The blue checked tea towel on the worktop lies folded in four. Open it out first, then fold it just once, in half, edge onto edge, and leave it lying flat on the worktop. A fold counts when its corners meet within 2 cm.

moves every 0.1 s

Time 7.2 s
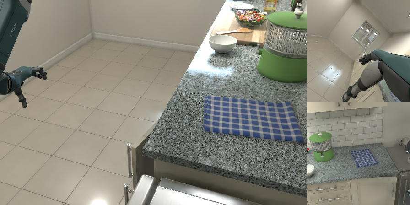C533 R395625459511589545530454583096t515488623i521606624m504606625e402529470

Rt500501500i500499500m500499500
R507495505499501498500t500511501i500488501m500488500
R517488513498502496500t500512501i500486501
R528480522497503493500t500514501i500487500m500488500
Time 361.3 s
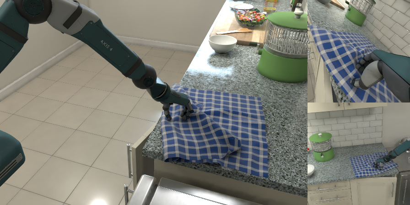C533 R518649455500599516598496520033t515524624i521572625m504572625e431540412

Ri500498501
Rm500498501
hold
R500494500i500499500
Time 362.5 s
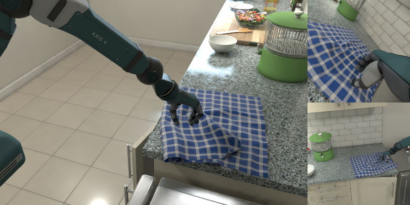C533 R524637431501600505598498518031t515524624i521570626m504570625e426534403

R511512457494501500500
R508520469496501500500
R504524483
R501520493
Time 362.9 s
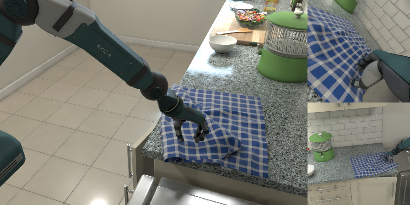C533 R526645420501600500599499517031t515524624i521570626m504570625e430536399

R500511497
hold
hold
hold
hold
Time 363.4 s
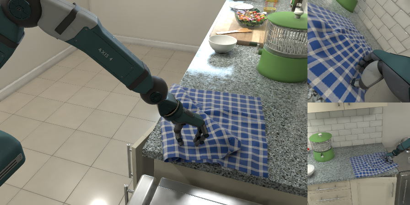C533 R526647420501600500599499517031t515524624i521570626m504570625e432538399

R501502500
R501505501
R501507501
R500506501
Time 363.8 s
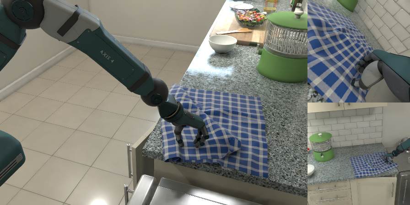C533 R527649420501600500599499517031t515524624i521570626m504570625e433538400

R500504500
hold
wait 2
R499501501t500499501
R494501503502502500500
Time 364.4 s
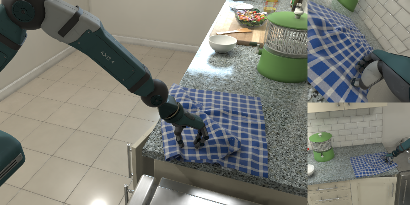C533 R526649420501600500599499517030t515525624i521570626m504570625e433539400

R488501506504504501500t500498501
R484501507505505500500
R484501508505505500500
R484502509506505500500
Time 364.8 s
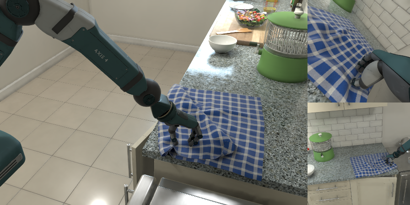C533 R521649423501600506599499511030t515524625i521570626m504570625e430536400

R483502509506505500500t501498500
R483501509506505499500t501497500
R484501508506505499500
R485501508506504499500
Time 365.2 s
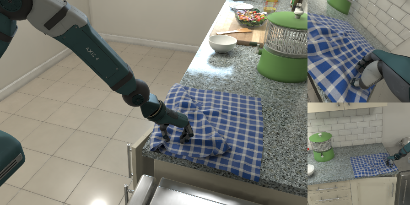C533 R515649426502599515600497503031t515524624i521570626m504570625e427534401

R485501508506504499500m501501501
R485501508506504499500
R487501507505504499500
R491501505
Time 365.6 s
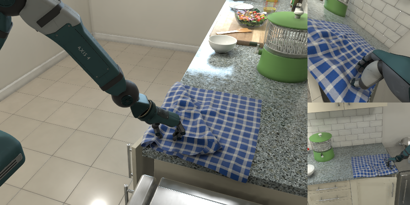C533 R509649429505597522600495497031t515524624i521570626m505570625e424532402

R496501503501501500500
Rm499501501
hold
R500501501500500500500
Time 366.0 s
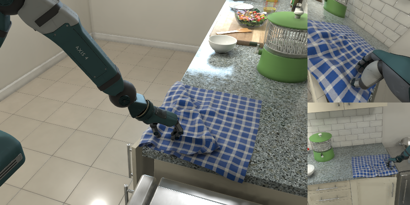C533 R508649430506597523600495497031t515523624i521570626m504570625e423532402

Rt499498500
R500502500
hold
Rm500502500
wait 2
Rt500499501
R500500500
R500493500m500502501
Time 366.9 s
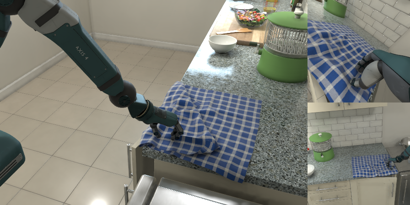C533 R508649430506597523600495497031t515524625i521570626m504570625e423532402

R501483499
R502473501499499499500m500500501
R505470505498497499500t500501500m500499500
R511473515497493498500t500501499
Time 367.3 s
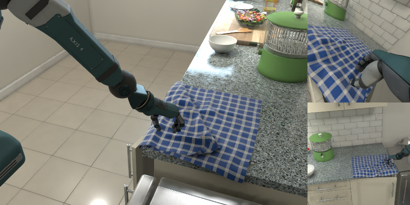C533 R509640431506597522600494499033t515523625i521570626m504571626e418528400

R517478525495490498500m500499499
R520483532494487497500
R522487534493486496500
R524490536493486496500
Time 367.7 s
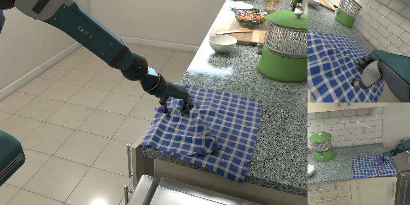C533 R517633442507599515598491516032t515524624i521570626m504570625e420530404

R525493538494487496500
R525496537495489496500
R523499535496490497500
R522502533497492498500
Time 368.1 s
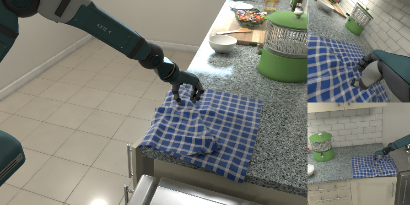C533 R527631456509599508594489533032t515523624i521570626m504570625e427536410

R523505532498493498500
R522506529498494498500
R518505525498495498500
R511503516499497499500
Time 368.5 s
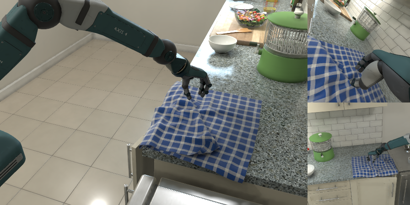C533 R536633467511599505590488541032t515523624i521570626m504570625e434545416

R504501507
hold
hold
R495504509503503503500t500496500i500504500m500504500
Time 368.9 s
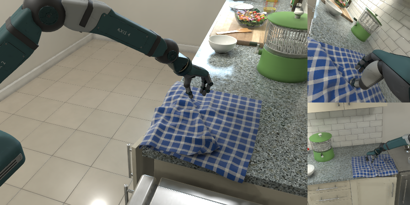C533 R537633469511599505590488542032t515523624i521570626m504570625e435546417

R490509519506506506500t500492500i500508500m500508500
R486514527508507509500t500493500i500507500
R485515528507508509500
R488516521506506507500
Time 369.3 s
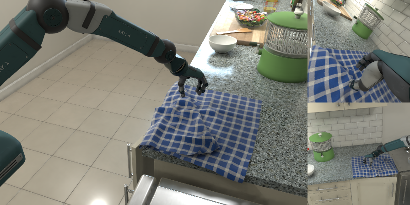C533 R532638479501599513594495533046t515516624i521578626m504578625e436549421

R493518512503504504500
R496517506
R498515503
R499509501500500500500
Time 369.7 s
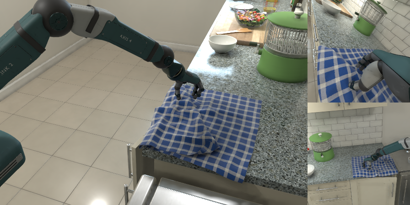C533 R530645482498599516595497530047t515516624i521578626m504578625e437552423

hold
hold
Rt500506500i500495500m500495500
hold
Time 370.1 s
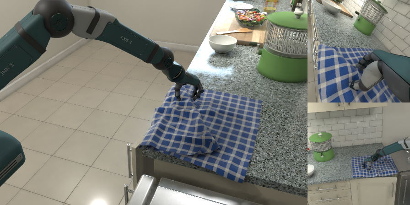C533 R530645482498599516595497530042t515519624i521575626m504575625e437552424

Ri500494500m500495500
Rt500504500i500494500m500495500
Rt500503500i500494500m500495500
Rt500503500i500494500m500495500
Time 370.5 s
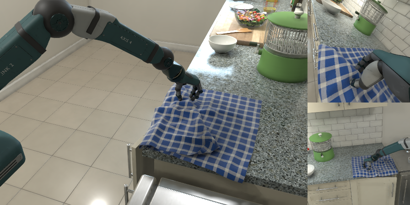C533 R530645482498599516595497530030t515523624i521568626m504569625e437552424

Rt500504500i500494500m500495500
Rt500504500i500494500m500495500
Rt500504500i500494500m500495500
Rt500504500i500494500m500495500
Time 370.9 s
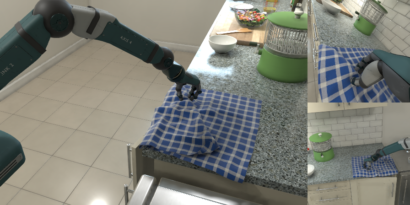C533 R530645482498599516595497530020t515527624i521561626m504563625e437552424

Rt500504500i500494500m500495500
Rt500505500i500493500m500495500
Rt500505500i500493500m500495500
Rt500505500i500493499m500495500
